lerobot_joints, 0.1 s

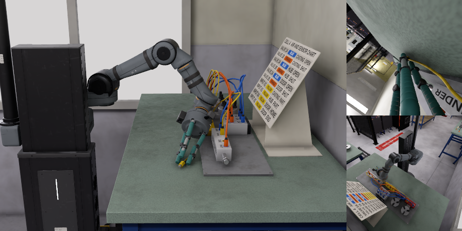R joints 78 25 55 93 -93 84 -148, -245 -455 883, -83 32 -46, 42 -17 -89, 28. Torso joints 685. Base. Camera -1588 -400 1444, 96 -2 -29, -2 -100 -1
{"j1.pos": 78.0, "j2.pos": 25.2, "j3.pos": 55.2, "j4.pos": 93.0, "j5.pos": -92.8, "j6.pos": 84.5, "j7.pos": -147.7, "grip.pos": 21, "t1.pos": 684.5, "forward.pos": 0.0, "left.pos": 0.0, "turn_left.pos": 0.0}

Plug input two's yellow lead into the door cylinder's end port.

{"j1.pos": 78.2, "j2.pos": 25.1, "j3.pos": 55.7, "j4.pos": 92.5, "j5.pos": -92.5, "j6.pos": 84.6, "j7.pos": -148.2, "grip.pos": 22, "t1.pos": 684.1, "forward.pos": -0.1, "left.pos": 0.0, "turn_left.pos": 0.0}
